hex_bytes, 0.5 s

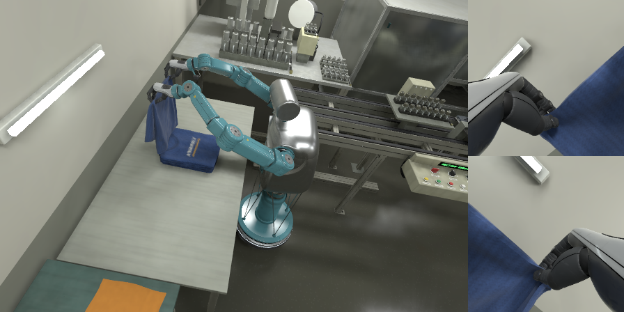R -262 772 1263, -53 85 5, -84 -53 8, 0, tips 17 38 124, 17 53 125, 4 48 126. L -293 773 1047, -52 85 9, 84 53 -15, 3, tips 15 -34 125, 22 -51 126, 4 -53 126. Base. Camera 1219, 9 73 68, 99 -13 0

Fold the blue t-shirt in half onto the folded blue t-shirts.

7B589C92C8907FC7FAFE980080080080080080080080080083475393C77680A7F7FFF800800800800800800800800800800800800
